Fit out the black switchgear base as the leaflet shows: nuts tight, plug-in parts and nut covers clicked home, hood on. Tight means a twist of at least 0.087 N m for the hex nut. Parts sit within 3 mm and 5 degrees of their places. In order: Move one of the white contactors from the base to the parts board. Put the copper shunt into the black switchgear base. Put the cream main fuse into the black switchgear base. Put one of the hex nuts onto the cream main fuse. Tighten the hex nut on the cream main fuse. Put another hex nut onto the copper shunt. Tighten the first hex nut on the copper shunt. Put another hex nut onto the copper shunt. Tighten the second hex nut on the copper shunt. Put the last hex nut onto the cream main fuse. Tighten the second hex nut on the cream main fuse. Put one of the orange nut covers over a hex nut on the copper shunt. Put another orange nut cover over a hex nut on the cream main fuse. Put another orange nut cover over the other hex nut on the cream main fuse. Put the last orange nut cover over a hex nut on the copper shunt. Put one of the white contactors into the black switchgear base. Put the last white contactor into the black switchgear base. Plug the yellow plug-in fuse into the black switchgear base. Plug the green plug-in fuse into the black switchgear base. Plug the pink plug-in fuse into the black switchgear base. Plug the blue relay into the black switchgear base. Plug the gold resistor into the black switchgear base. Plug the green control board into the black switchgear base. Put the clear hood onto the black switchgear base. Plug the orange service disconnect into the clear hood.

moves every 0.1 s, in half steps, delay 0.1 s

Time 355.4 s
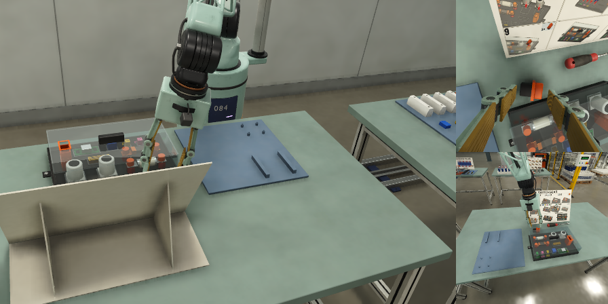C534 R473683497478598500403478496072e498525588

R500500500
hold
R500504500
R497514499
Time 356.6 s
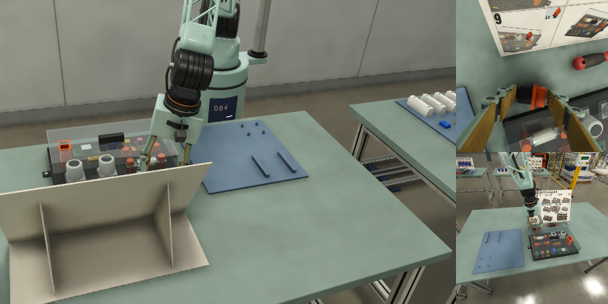C534 R471694497479598499402479496072e496530583

R500500500500498500460
R500500500500498500460
R500500500500500500460
R500500500500500500460
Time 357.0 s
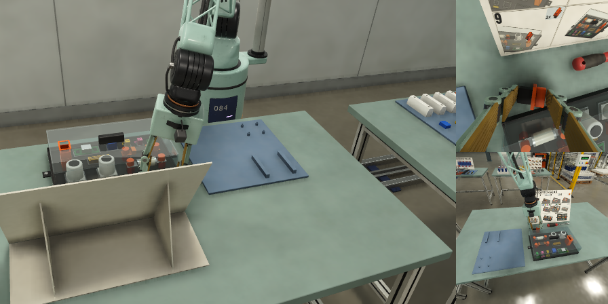C534 R471694497479598499402479495061e496530583

R500500500500500500490
R500500500500500500490
R500500500500500500490
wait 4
R504488499500498500500
R511476498500492500500
R518476495500482500500
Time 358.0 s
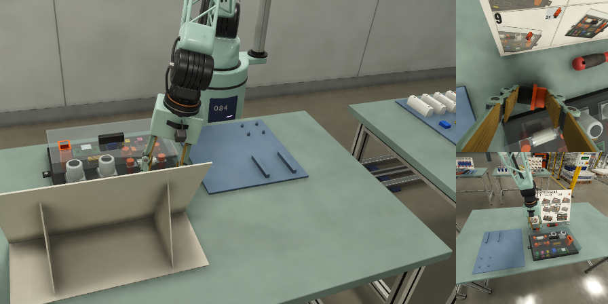C534 R471694497479598499402479494060e496530584

R524490493500472500500
R530500491500468500500
R533498492500466500500
R532498493500468500500
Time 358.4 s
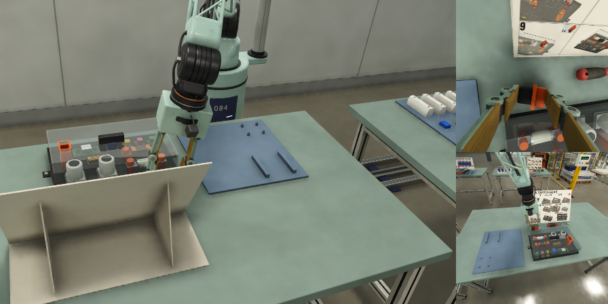C534 R476691496480598495405479478060e499527586

R529500492499470498500
R523506494499476498500
R515512497499484498500
R508516497500492500500
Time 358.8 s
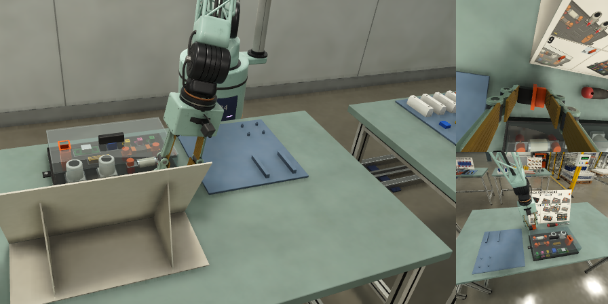C534 R481691494481598491412479458060e502526587

R503516501
R500512500
hold
hold
